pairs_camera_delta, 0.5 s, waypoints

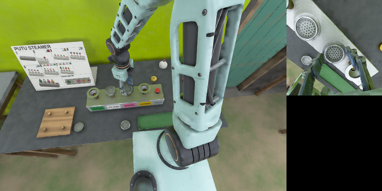R -92 -47 677, 0 50 86, 40 -79 46, 67. Base. Head -4 60. Camera 1530, 0 -50 -87

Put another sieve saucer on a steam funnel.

position x=-38 y=+4 z=-41 rotation rx=+0.2 ry=-0.8 rz=-1.2 grip=+5 | base forward=+0 left=+0 turn_left=+0.0
